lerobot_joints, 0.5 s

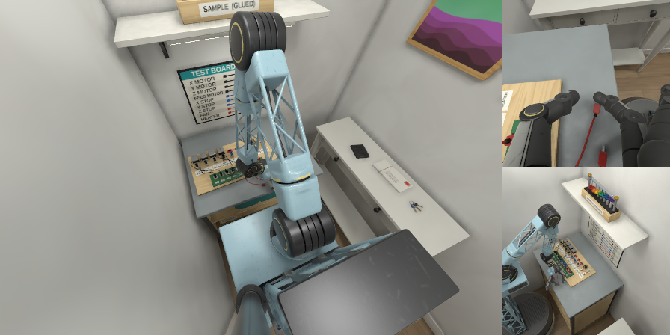R joints 3 47 10 145 81 -53 116, 413 -152 60, 5 -70 -71, -99 6 -13, 25, tips 0 -25 175, 30 125 157, 0 23 178, -30 125 157. Torso joints 612. Base. Camera 5 178 900, 50 -20 -84, -37 -93 0
{"j1.pos": 3.3, "j2.pos": 46.7, "j3.pos": 10.3, "j4.pos": 145.4, "j5.pos": 80.7, "j6.pos": -53.2, "j7.pos": 115.5, "grip.pos": 16, "thumb_x.pos": 0.0, "thumb_y.pos": -24.8, "thumb_z.pos": 175.4, "index_x.pos": 30.3, "index_y.pos": 124.8, "index_z.pos": 156.7, "middle_x.pos": 0.0, "middle_y.pos": 23.1, "middle_z.pos": 178.5, "ring_x.pos": -30.3, "ring_y.pos": 124.6, "ring_z.pos": 156.7, "t1.pos": 612.2, "forward.pos": 0.0, "left.pos": 0.0, "turn_left.pos": 0.0}

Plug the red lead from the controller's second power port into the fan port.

{"j1.pos": -4.6, "j2.pos": 56.5, "j3.pos": 10.6, "j4.pos": 141.2, "j5.pos": 90.3, "j6.pos": -63.4, "j7.pos": 115.2, "grip.pos": 16, "thumb_x.pos": 0.0, "thumb_y.pos": -24.4, "thumb_z.pos": 175.2, "index_x.pos": 30.3, "index_y.pos": 124.9, "index_z.pos": 156.6, "middle_x.pos": 0.0, "middle_y.pos": 23.0, "middle_z.pos": 178.5, "ring_x.pos": -30.3, "ring_y.pos": 124.4, "ring_z.pos": 156.9, "t1.pos": 612.7, "forward.pos": 0.1, "left.pos": -0.1, "turn_left.pos": 0.0}
